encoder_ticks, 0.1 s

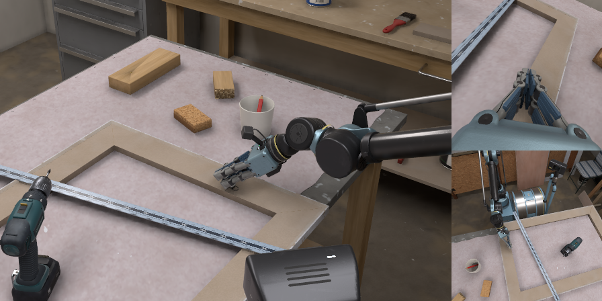R joints -83 3 119 25 46 -35, 267 697 55, -22 73 -65, 95 30 0, 2. Camera -874 -54 1044, 69 46 -55, 56 -83 1
1105,2088,3399,2333,2570,1649,2

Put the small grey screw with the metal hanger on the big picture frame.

1105,2092,3407,2331,2570,1650,0
